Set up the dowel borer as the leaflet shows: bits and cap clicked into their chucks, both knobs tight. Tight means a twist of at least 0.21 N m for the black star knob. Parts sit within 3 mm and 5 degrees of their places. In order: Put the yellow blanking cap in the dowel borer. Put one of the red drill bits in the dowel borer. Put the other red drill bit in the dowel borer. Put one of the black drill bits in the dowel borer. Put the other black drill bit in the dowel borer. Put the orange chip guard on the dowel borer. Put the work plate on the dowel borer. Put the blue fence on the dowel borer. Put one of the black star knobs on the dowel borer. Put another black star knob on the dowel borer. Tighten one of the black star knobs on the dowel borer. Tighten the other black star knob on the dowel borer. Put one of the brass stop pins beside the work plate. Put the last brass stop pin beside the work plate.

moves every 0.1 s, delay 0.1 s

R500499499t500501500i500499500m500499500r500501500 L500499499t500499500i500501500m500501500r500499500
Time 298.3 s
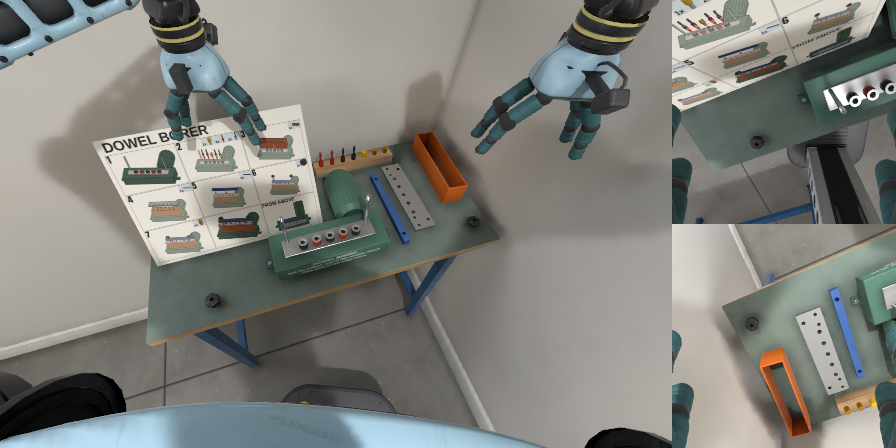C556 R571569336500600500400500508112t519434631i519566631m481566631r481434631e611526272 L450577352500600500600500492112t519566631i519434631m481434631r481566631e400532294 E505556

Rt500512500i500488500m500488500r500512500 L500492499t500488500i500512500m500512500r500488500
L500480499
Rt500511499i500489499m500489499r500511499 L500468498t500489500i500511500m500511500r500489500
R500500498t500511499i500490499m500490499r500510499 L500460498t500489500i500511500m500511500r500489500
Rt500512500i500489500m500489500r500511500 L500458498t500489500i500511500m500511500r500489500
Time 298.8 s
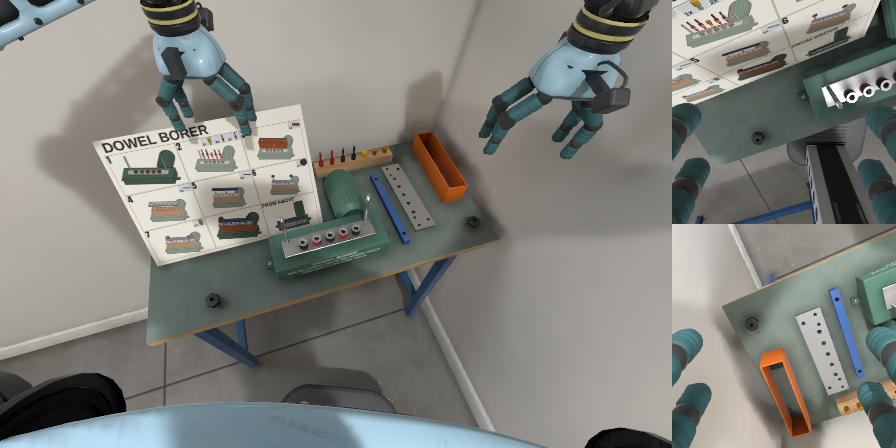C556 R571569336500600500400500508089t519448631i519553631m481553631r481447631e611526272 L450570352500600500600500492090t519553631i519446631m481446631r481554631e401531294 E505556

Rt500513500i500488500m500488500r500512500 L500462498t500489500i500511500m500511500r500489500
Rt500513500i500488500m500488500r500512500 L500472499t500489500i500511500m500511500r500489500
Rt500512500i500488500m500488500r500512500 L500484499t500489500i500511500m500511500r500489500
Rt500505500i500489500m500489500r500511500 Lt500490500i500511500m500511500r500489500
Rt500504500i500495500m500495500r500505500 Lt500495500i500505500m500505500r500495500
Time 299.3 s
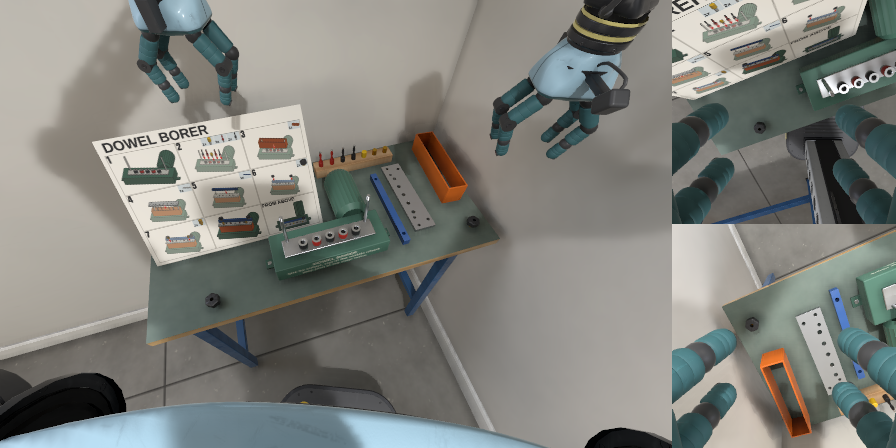C556 R571569336500600500400500508053t519467631i519536631m481536631r481464631e611526272 L450558352500600500600500492056t519535631i519462632m481462632r481538632e404526295 E505556

Rt500501500i500499500m500499500r500501500 Lt500497500i500505500m500505500r500495500
Rt500508499i500491499m500491499r500509499 Lt500496499i500506499m500506499r500494499
Rt500501500i500498500m500498500r500502500 Lt500490498i500514497m500514497r500486497
Rt500507499i500489498m500489498r500511498 Lt500500499i500501500m500501500r500499500
R500499498t500497500i500502500m500502500r500498500 L500499498t500503500
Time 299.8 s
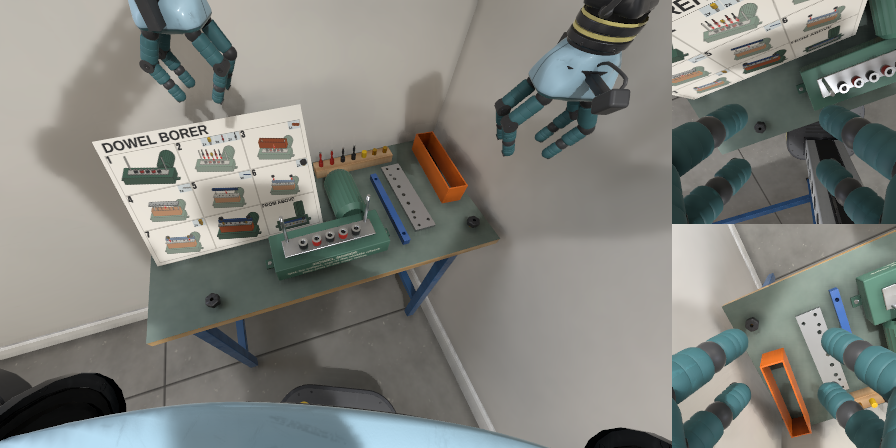C556 R571569336500600500400500508040t519472631i519529631m481529631r481471631e611526272 L450558352500600500600500492039t519527631i519472631m481472631r481528631e404526295 E505556

L500499497t500505501r500505501
Rt500496501
Li500499500m500499500
hold
hold
B501500501
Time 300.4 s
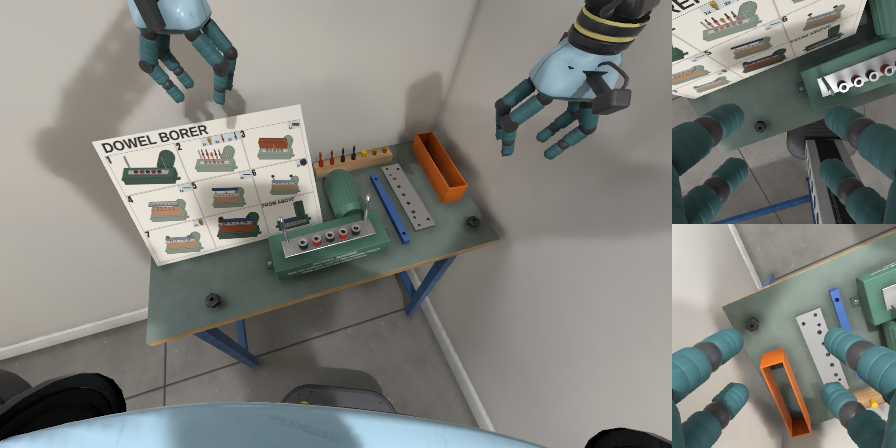C556 R571569336500600500400500508044t519470631i519530631m481530631r481470631e611526272 L450558352500600500600500492045t519531631i519470631m481470631r481530631e404526295 E505556

B504501510
B511502525
B518503541
R497500502 B524504555
B527505564
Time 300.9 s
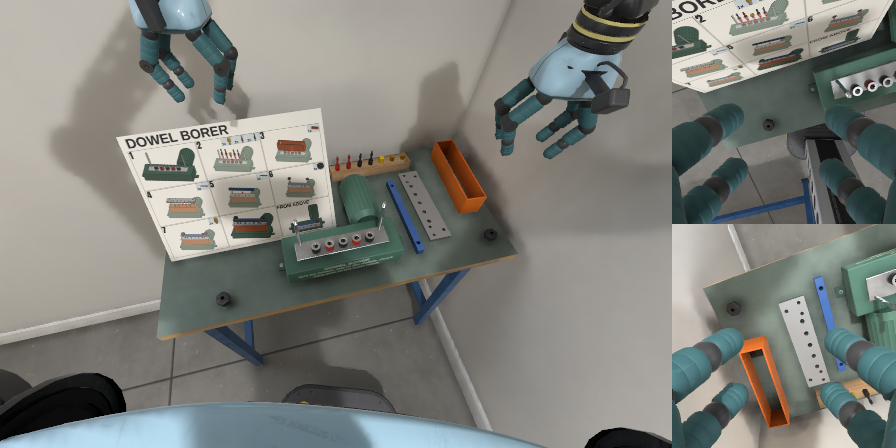C556 R571569337500600500400500508045t519470631i519530631m481530631r481470631e611526270 L450558352500600500600500492045t519531631i519470631m481470631r481530631e405526297 E505556

B530506569
B530506569
B528506565
B523505556
B518504543
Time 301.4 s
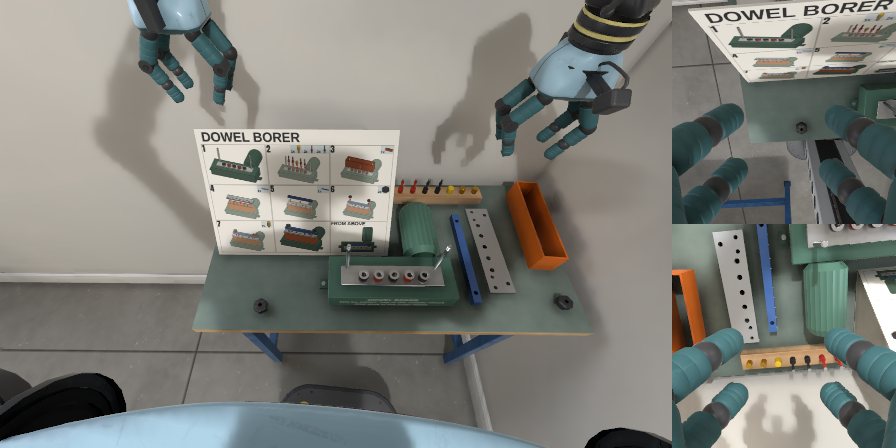C556 R571569336500600500400500508045t519470631i519530631m481530631r481470631e612526267 L450558351500600500600500492045t519531631i519470631m481470631r481530631e406526295 E505556

B512502528
L501498497
hold
hold
hold
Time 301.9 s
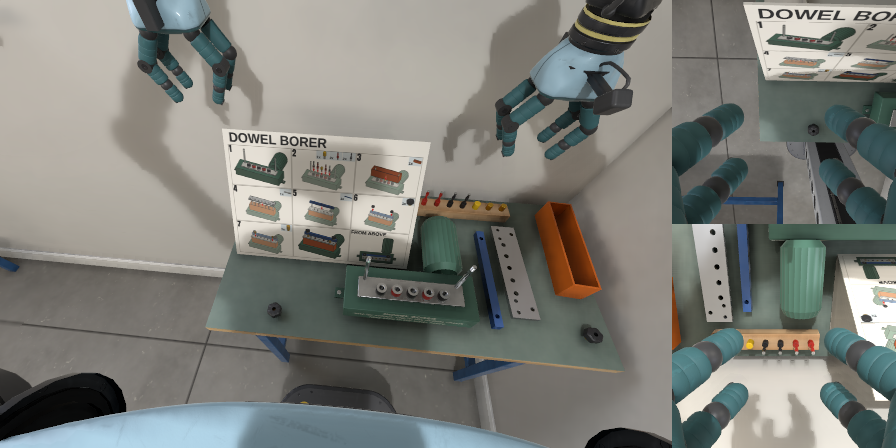C556 R571569336500600500400500508045t519470631i519530631m481530631r481470631e611526271 L450558351500600500600500492045t519530631i519470631m481470631r481530631e404526294 E505556

hold
hold
hold
hold
hold
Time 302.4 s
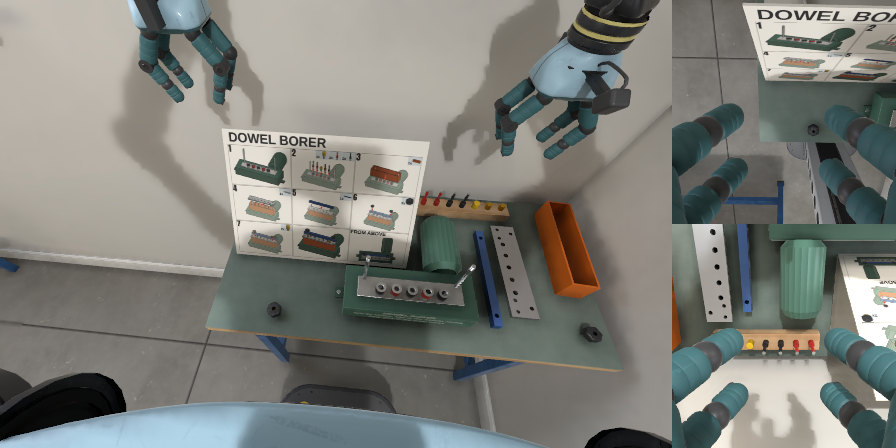C556 R571569336500600500400500508045t519470631i519530631m481530631r481470631e611526271 L450558352500600500600500492045t519530631i519470631m481470631r481530631e404526294 E505556

hold
hold
hold
R500501499 L500502499
R500506498e499507501 L500506498e501507501
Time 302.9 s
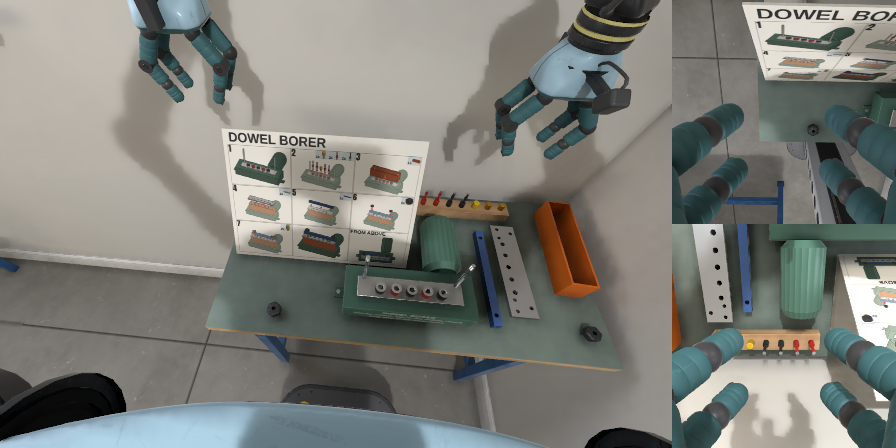C556 R571569336500600500400500508045t519470631i519530631m481530631r481470631e611526272 L450558352500600500600500492045t519530631i519470631m481470631r481530631e404526295 E505556

R500513498e499514501 L500513498e501514501
R500522498e499522502 L500521498e501522501
R500528499e499527502 L499528499e500527501
R500532499e500529502 L499532499e500530501
R500531499e499529502 L499531499e500529501
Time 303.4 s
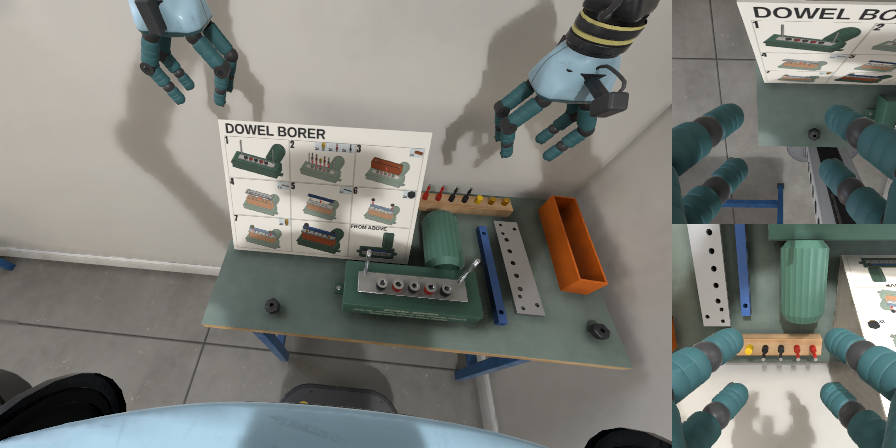C556 R571570336500600500400500508045t519470631i519530631m481530631r481470631e611526272 L450559352500600500600500492045t519530631i519470631m481470631r481530631e404526295 E505556

R500529499e499528501 L500528499e501528501
R500527499e499528502 L500527499e502527501
R500526499e499527502 L500527499e502528501
R499527499e499527502 L500527499e501528501
R499525499e499526501 L500525499e501527501
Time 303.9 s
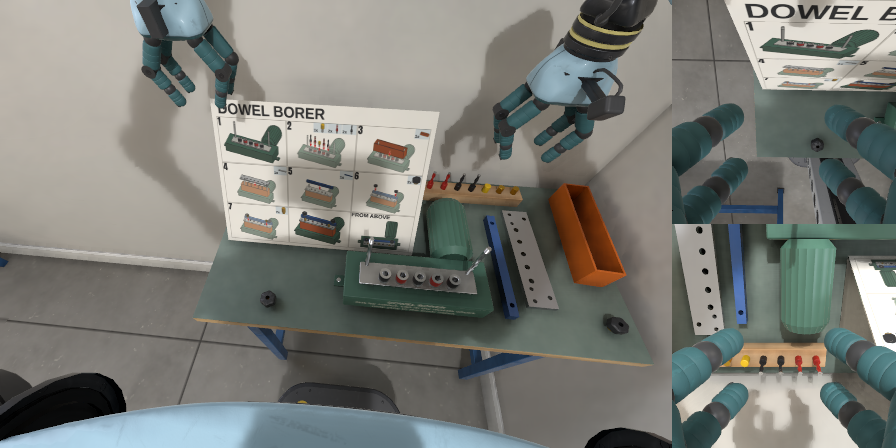C556 R571571336500600500400500508045t519470631i519530631m481530631r481470631e611527272 L450560352500600500600500492045t519530631i519470631m481470631r481530631e404526295 E505556

R499525498e499526501 L500524498e501526501
R500524498e499526501 L500524498e502525501
R500526498e499527501 L500526498e502526501
R500527499e499528501 L500527499e502528501
R500527499e499528502 L500527499e502528501
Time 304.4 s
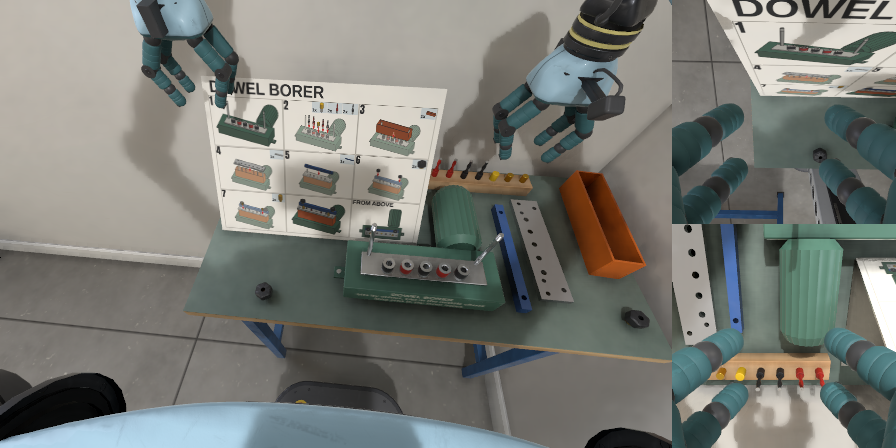C556 R571571336500600500400500508045t519470631i519530631m481530631r481470631e611526272 L450560352500600500600500492045t519530631i519470631m481470631r481530631e404525295 E505556

R500523499e498526502 L500523499e502526501
R500516499e498521501 L500516499e503521501
hold
hold
hold
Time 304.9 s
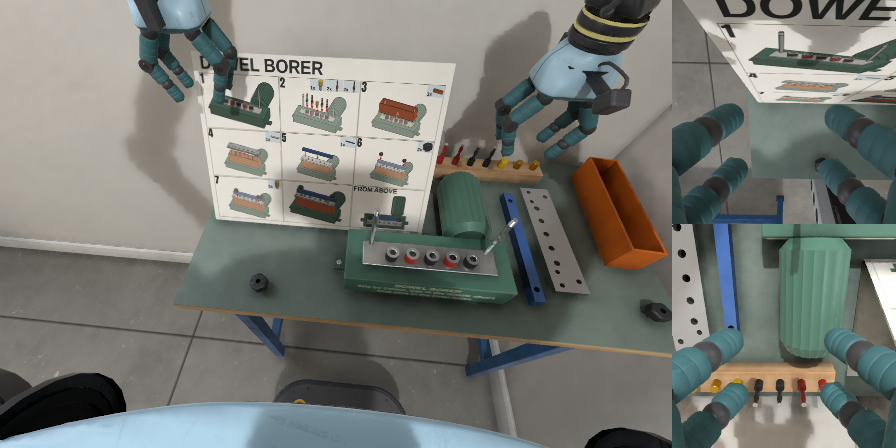C556 R571569336500600500400500508045t519470631i519530631m481530631r481470631e611526272 L450558352500600500600500492045t519530631i519470631m481470631r481530631e404525295 E505556

hold
E496499
E477496
E449491
E425487
E419486
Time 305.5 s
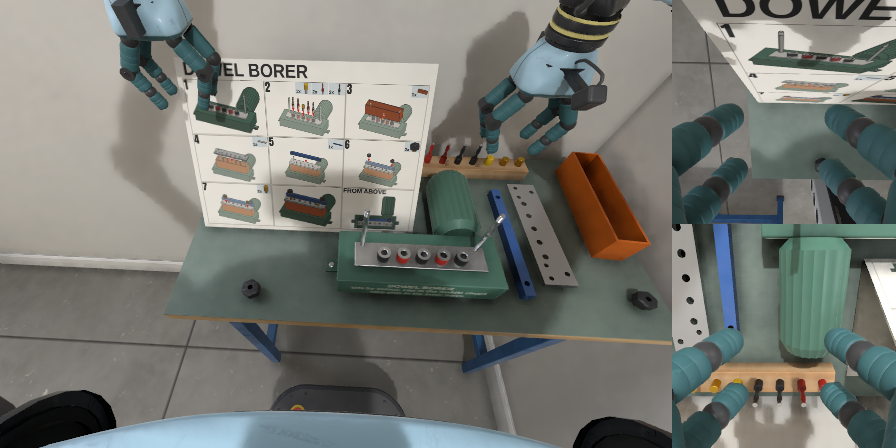C555 R566569339500600500400500504045t519470631i519530631m481530631r481470631e609526277 L445558349500600500600500496045t519530631i519470631m481470631r481530631e402526290 E502555

E437489
hold
hold
hold
hold
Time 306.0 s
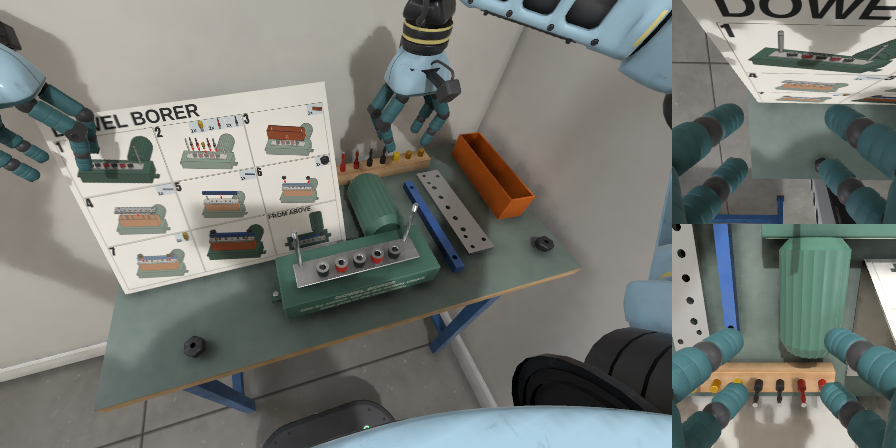C552 R528570354500600500404500471045t519470631i519530631m481530631r481470631e589527309 L410559324500600500596500529045t519530631i519470631m481470631r481530631e388527254 E483552

hold
hold
R501500498500497500500t500502500i500499500m500499500r500501500
R508503496502482501500t500511500i500489500m500489500r500511500
R516507494504464502500t500508498i500489498m500489498r500511498
R522510493505450503500t500504500i500497500m500497500r500503500
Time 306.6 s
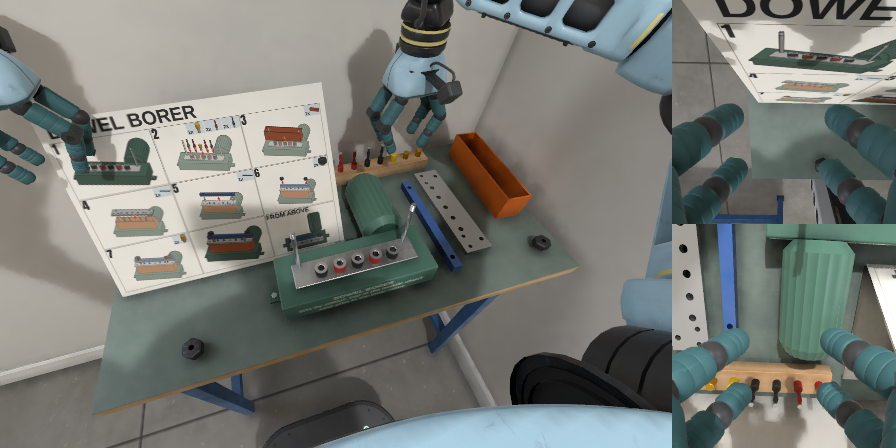C552 R528571353499600501408500461034t519476631i519526631m481526631r481474631e589528309 L410559323500600500596500530045t519530631i519470631m481470631r481530631e388527253 E483552

R525511492505444504500t500503500i500496500m500496500r500504500
R526512492504442505500t500511497i500485496m500485496r500515496
R526512493503441505500t500503500i500497501m500497501r500503501
R526512493502441506500t500508497i500488496m500488496r500512496
R525512494502441506500t500496502i500505502m500505502r500495502e519512484
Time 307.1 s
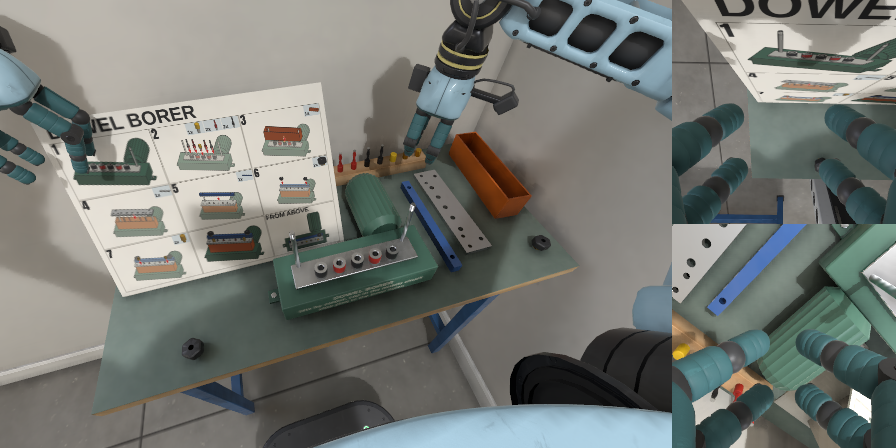C552 R538576351491600503462499407015t519484630i519515630m481515630r481485630e601535303 L410559323500600500596500530045t519530631i519470631m481470631r481530631e388527253 E483552

R524514497501441507500
R523515501500441507500
R520516508498441506500
R516516514497441506500
R510515519497441505500
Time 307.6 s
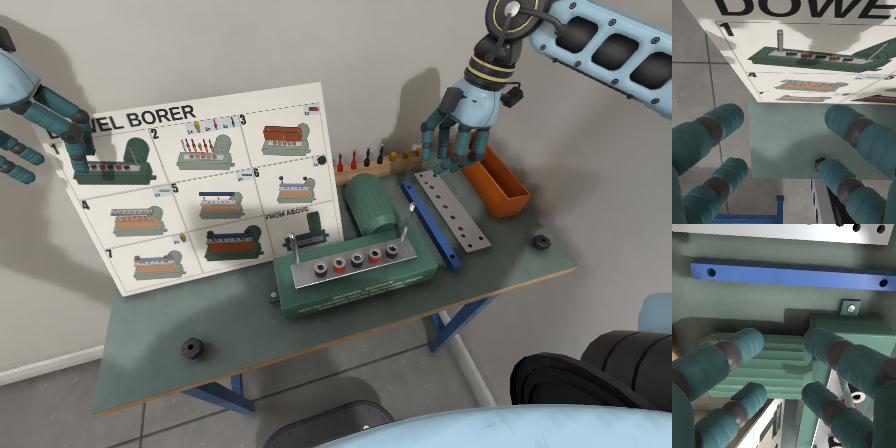C552 R547582352483598491543499410022t519481631i519519631m481519631r481481631e606540299 L410559323500600500596500530045t519530631i519470631m481470631r481530631e388527254 E483552

R505514522496441505500
R500512524496441504500 L499500498
R496511525495441503500e455497533
R494510525495441502500
R492509525494441501500
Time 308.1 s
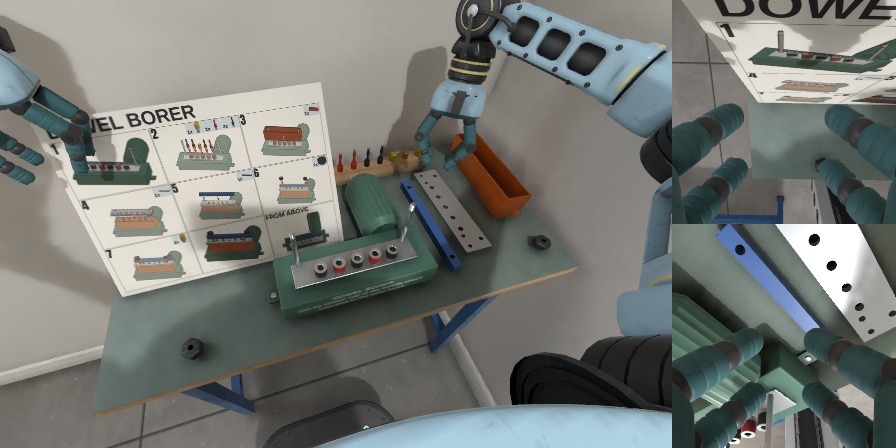C552 R549587360490596474593500463022t519481631i519519631m481519631r481481631e595540309 L410559323500600500596500530045t519530631i519470631m481470631r481530631e388527253 E483552

R491508525494441500500
R489507525494441499500
R489507524495441497500
R488507524496441496500
R489506523497440495500
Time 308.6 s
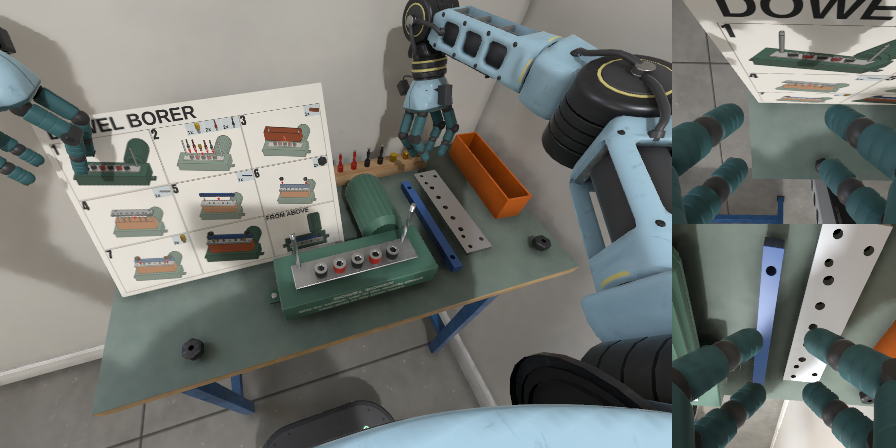C552 R546591370515593467590501543022t519481631i519519631m481519631r481481631e572541319 L410559323500600500596500530045t519530631i519470631m481470631r481530631e388527253 E483552

R489506523497440495500
R489506523498440494500
R490507523498440493500
R490507523500440493500
R490508523501443493500
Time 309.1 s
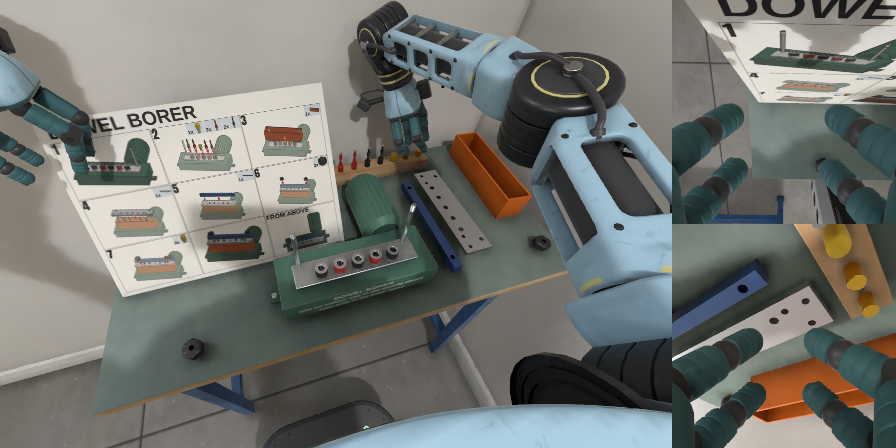C552 R542594381544589490521501598022t519481631i519519631m481519631r481481631e559541321 L410559323500600500596500530045t519530631i519470631m481470631r481530631e388527253 E483552

R490511526501456495500
R490513527501472497500
R493511521501486498500
R495506512
hold
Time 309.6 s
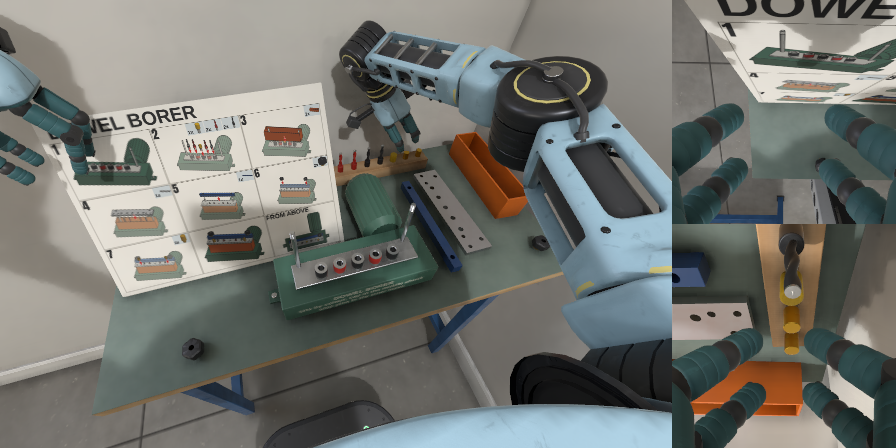C552 R538599392548587513473501596022t519481631i519519631m481519631r481481631e556543322 L410559323500600500596500530045t519530631i519470631m481470631r481530631e388527253 E483552

R500499500501499500500
hold
hold
R501508499
R501517498500500501500
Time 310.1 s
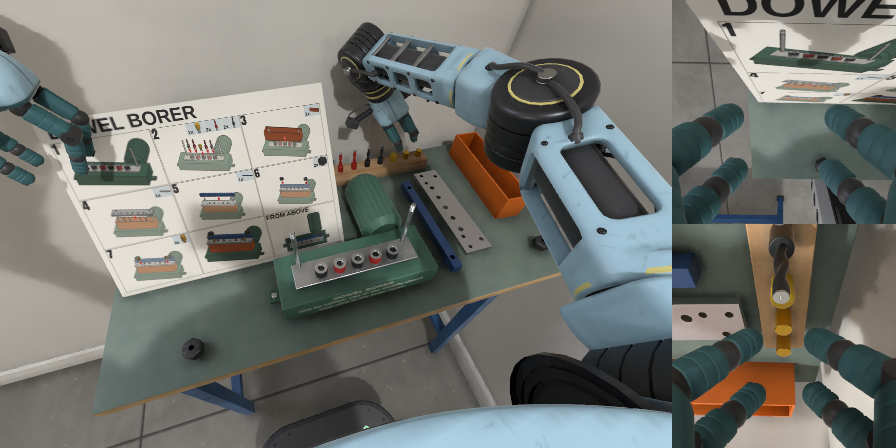C552 R538599393548586514471500596022t519481631i519519631m481519631r481481631e555543322 L410559323500600500596500530045t519530631i519470631m481470631r481530631e388527253 E483552

R501525498
R501527498t500505500i500495500m500495500r500505500
R501521498
Rt500506500i500495500m500495500r500505500
Rt500502500i500499500m500499500r500501500
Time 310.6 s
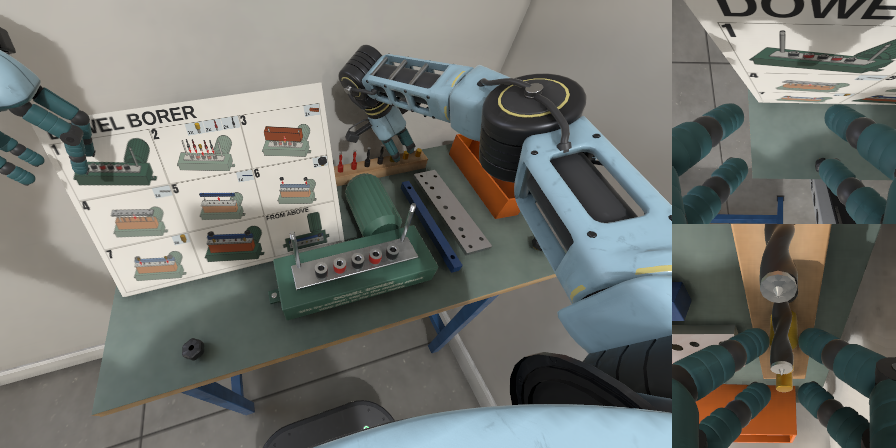C552 R538607393548587514472500596016t519484631i519516631m481516631r481484631e555547322 L410559323500600500596500530045t519530631i519470631m481470631r481530631e388527253 E483552

R501501499t500504498i500494498m500494498r500506498
Rt500507497i500489496m500490496r500510496
Rt500508496i500487494m500488495r500512495
Ri500488495m500492497r500508497
Rt500508497i500487495m500495498r500505498
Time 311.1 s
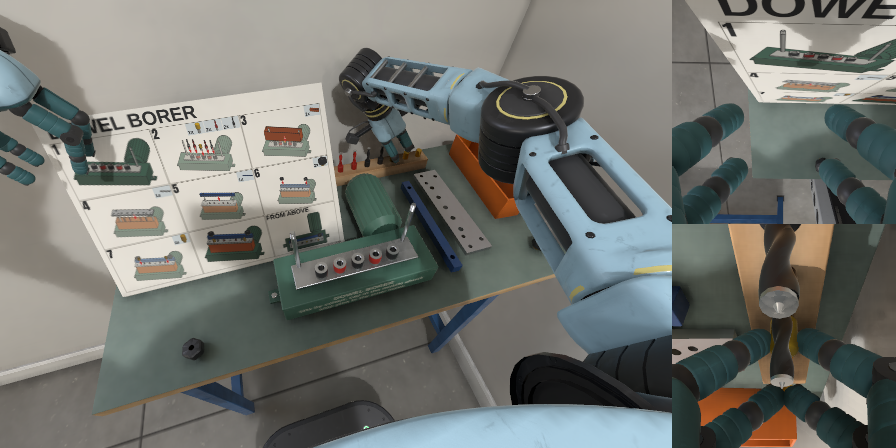C552 R538608393548587514471500596011t519487631i519514631m481507628r481493628e554548322 L410559323500600500596500530045t519530631i519470631m481470631r481530631e388527253 E483552

R500490498
R500473498
R504459488
R510454468e539468494
R517460447e559466487
R523472430
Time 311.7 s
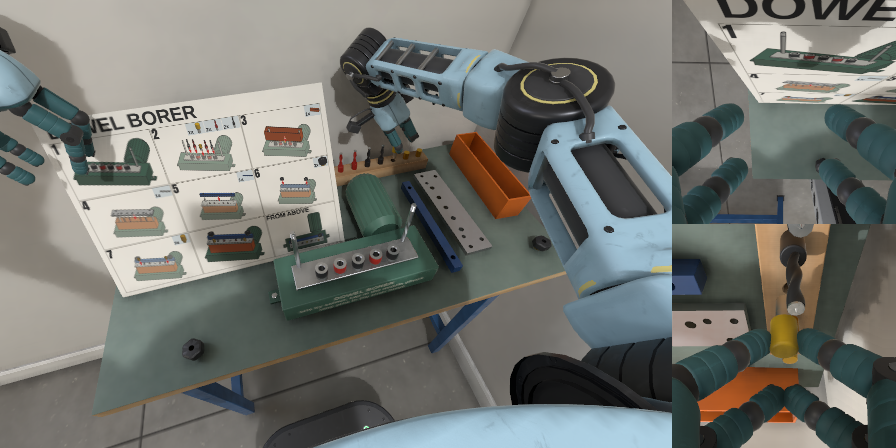C552 R539598390548587515471500596011t519487630i519514630m481506628r481494628e560541321 L410559323500600500596500530045t519530631i519470631m481470631r481530631e388527253 E483552

R526483421499502500500
R526489417499504500500
R525492417499515500500e549495476
R525493417498531500500e536492478
R524494418498545500500e527490480
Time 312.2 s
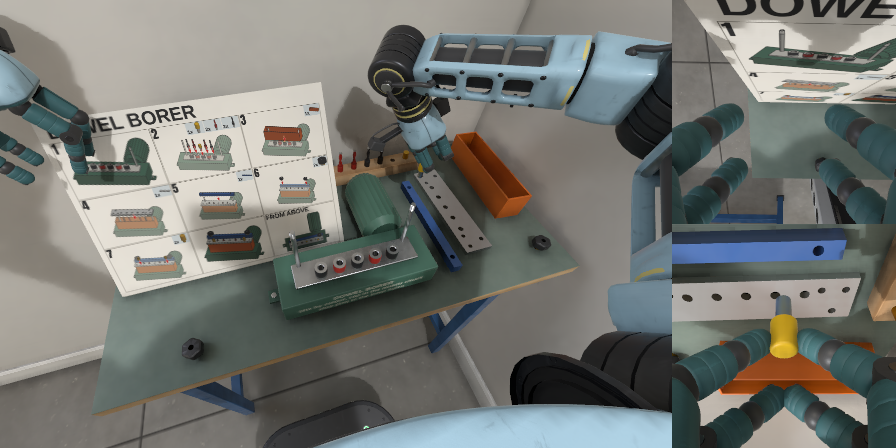C552 R548590360548587515474498597011t519487630i519514630m481506628r481494628e587534312 L409559323500600500596500530045t519530631i519470631m481470631r481530631e388527253 E483552

R521493418498554499500e525492480
R510492419498557499500e522496482
R495490420498559499500e516497486
R474489430498559499500
R453488446498559499500
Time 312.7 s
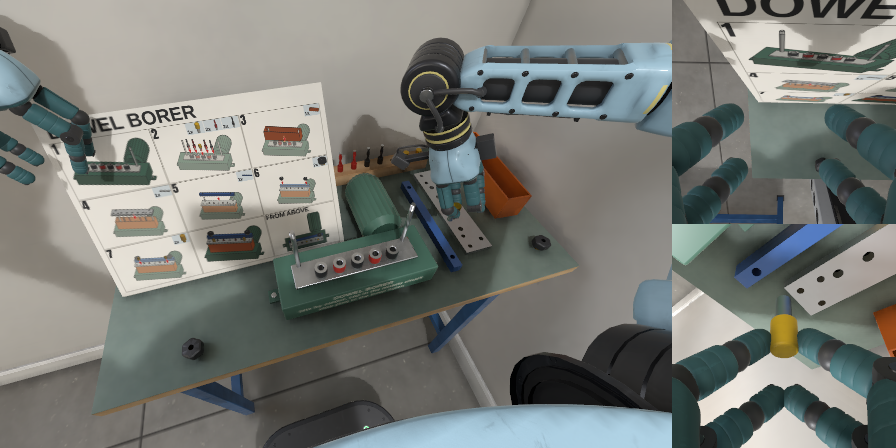C552 R554587327545588482541498591011t519487630i519514630m481506628r481494628e598531304 L409559323500600500596500530045t519530631i519470631m481470631r481530631e388527253 E483552

R435489463498559499500
R424490478498559499500e468487518
R421493488499552500500e464486518
R422497492499541500500e459491520
R433506494499527501500
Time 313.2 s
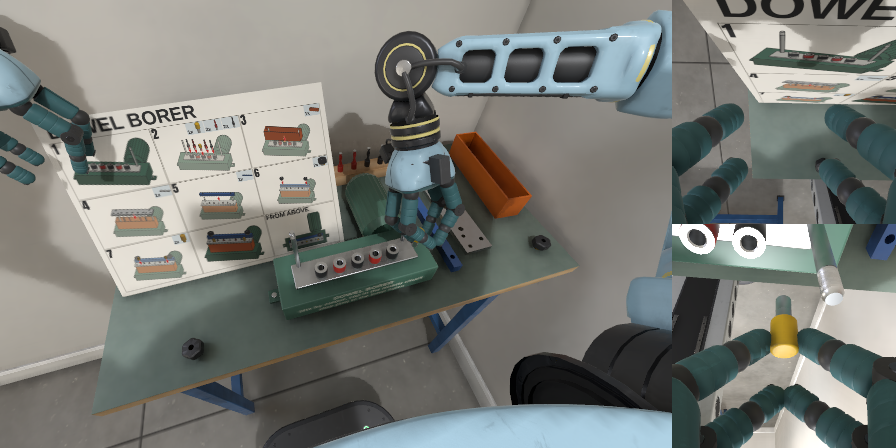C552 R530583312520587454594497535011t519487630i519514630m481506628r481494628e590526308 L409559323500600500596500530045t519530631i519470631m481470631r481530631e388527253 E483552

R449517495
R469521497
R485516498
R494508499
hold
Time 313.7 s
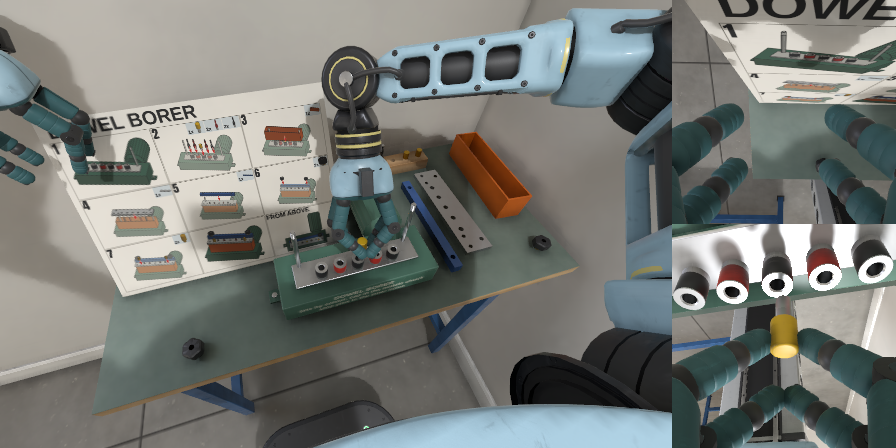C552 R510588310509586450599497512011t519487630i519514630m481506628r481494628e577527314 L410559323500600500596500530045t519530631i519470631m481470631r481530631e388527253 E483552

hold
hold
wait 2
R501501499501500501500
R502503500
R502504500
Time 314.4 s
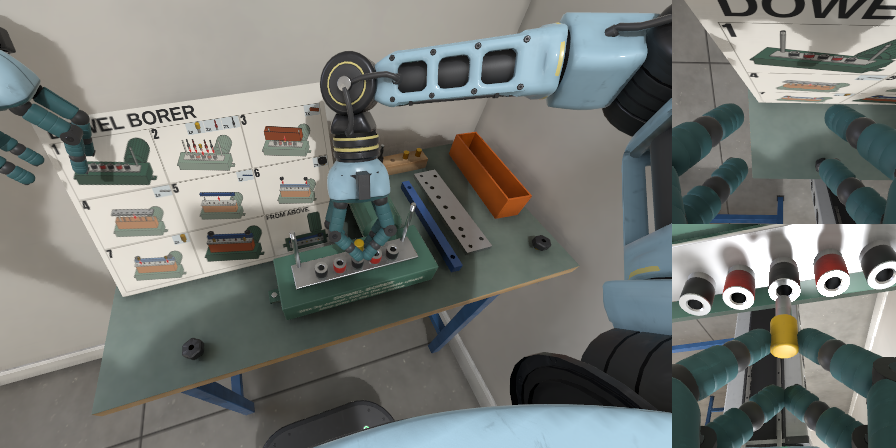C552 R509589310507587451599498512011t519487630i519514630m481506628r481494628e577527315 L410559323500600500596500530045t519530631i519470631m481470631r481530631e388527253 E483552

R501506500
R501506499
R500506499
R501504499
hold
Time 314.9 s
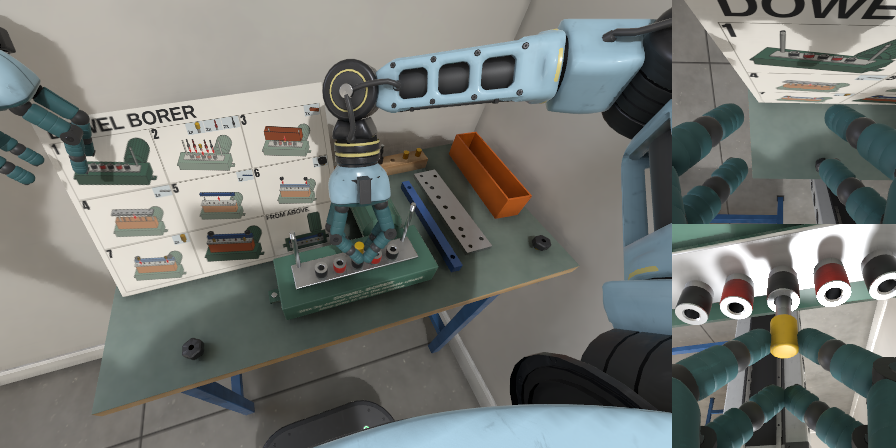C552 R510591310507587451599499512011t519487630i519514630m481506628r481494628e578528315 L410559323500600500596500530045t519530631i519470631m481470631r481530631e388527253 E483552

R501501499
hold
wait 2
R500503499t500514494i500477488m500486492r500514492
R500507499t500523488i500465477m500474482r500526482
R500510499t500526485i500461472m500470478r500530478
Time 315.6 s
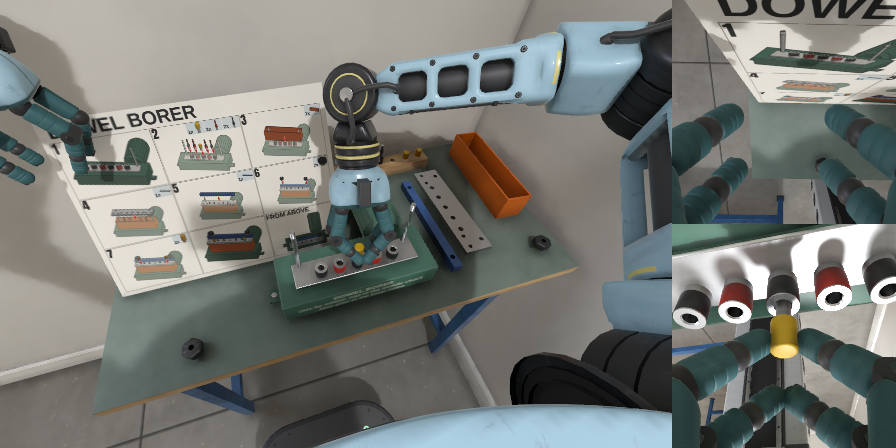C552 R510592310507587451599499512011t519487630i519514630m481506628r481494628e578529315 L410559323500600500596500530045t519530631i519470631m481470631r481530631e388527253 E483552

R501511499
R501511499t500523488i500464476m500474482r500526482
R501511499t500518492i500471483m500481488r500519488
Rt500512496i500479490m500489495r500511495
Rt500514495i500476488m500486493r500514493
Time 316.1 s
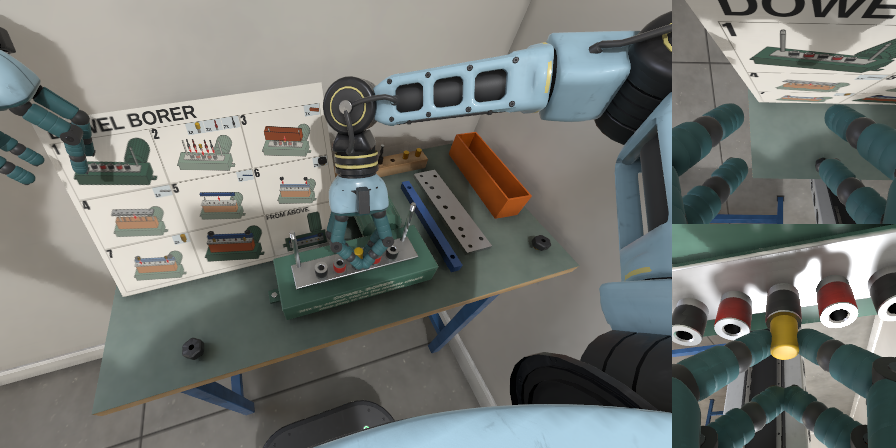C552 R510596310507587451599499512009t518488630i519513630m481505627r481495627e577530316 L410559323500600500596500530045t519530631i519470631m481470631r481530631e388527253 E483552

Rt501517493i500472485m500482490r500518490
Rt501521490i500470483m500478486r500522486
Rt501523488i500466479m500475483r500525483
Rt500525485i500463475m500472479r500528479
R501503500t500526485i500462474m500471478r500529478
R501498500
R501496500
hold
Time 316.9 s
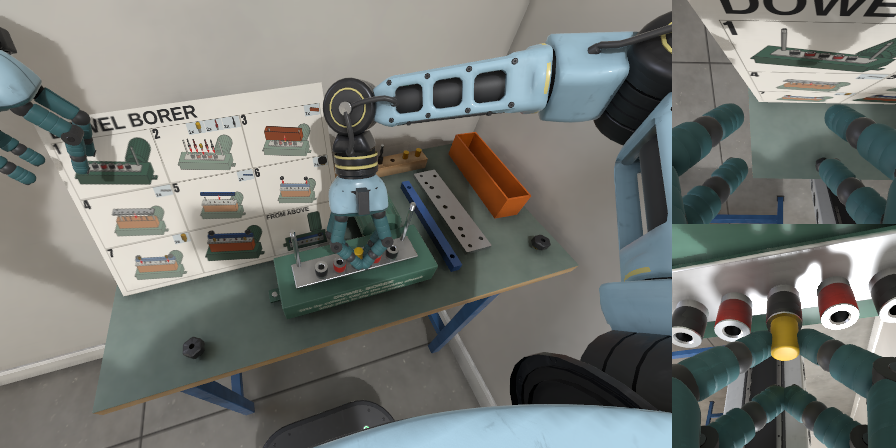C552 R510596311507587452599499512008t518488629i519513630m481505628r481495628e577530316 L409559324500600500596500530045t519530631i519470631m481470631r481530631e388527254 E483552

hold
hold
R501496500
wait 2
Rt500520490i500469482m500477485r500523485
R501497500t500507498i500489496m500492496r500508496
R501498500t500499500i500501500m500501500r500499500
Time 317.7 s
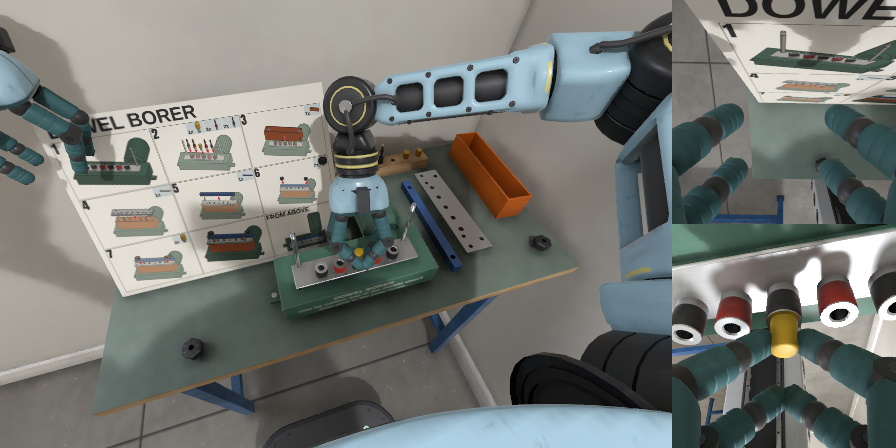C552 R510596310507587451599499512009t518488630i519513630m481505628r481495628e577530315 L410559323500600500596500530045t519530631i519470631m481470631r481530631e388527253 E483552

R501496499t500497500i500503500m500503500r500497500
R501483500501501500500t500497499i500504499m500504500r500496500
R502468504501504500500t500501499i500499499m500499499r500501499e504487494
R507462522503510500500t500500499i500500499m500501500r500499500e509485491
R513465542505516500500t500499500i500501500m500506501r500494501
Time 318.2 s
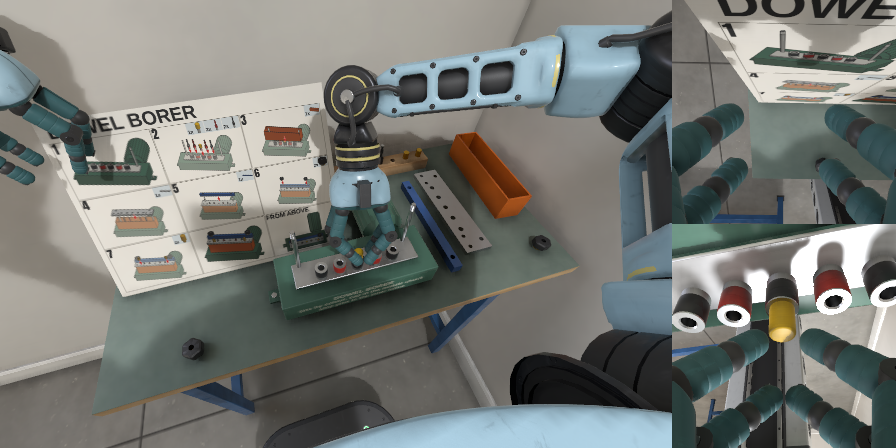C552 R510593310507587451599499511016t518484630i519517630m481509628r481491628e578528315 L410559323500600500596500530045t519530631i519470631m481470631r481530631e388527253 E483552

R518476561507521500500t500498501i500502501m500508502r500492502
R521486571508523500500t500498501m500508502r500492502
R522494576508524499500t500498501m500505502r500494502
R522498577509525498500m500504502e493502504
R521500577509525497500e485502507
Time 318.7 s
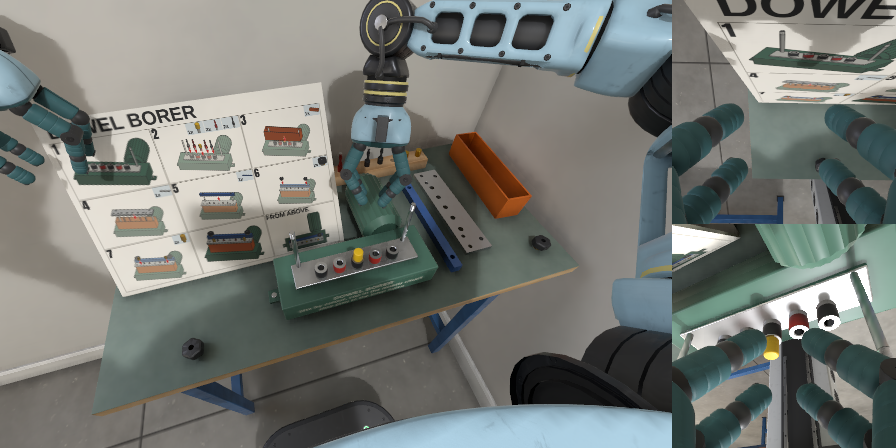C552 R515582334494591459599499483019t518483630i519518631m481516630r481484630e582527312 L409559323500600500596500530045t519530631i519470631m481470631r481530631e388527253 E483552

R518500578509525497500e476503510
R510500578509525496500
R498500576509525496500
R475501563509525495500
R454504546509525495500
